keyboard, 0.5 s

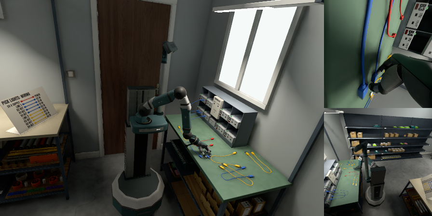R 460 905 1138, 43 51 -74, 83 10 54, 18, tips 15 23 124, 15 70 125, 6 43 74. Base. Camera 918, 4 41 91, 100 -10 0

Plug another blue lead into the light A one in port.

> a1 f2 w1 x10 thumb 0 8 0 index 0 -5 0
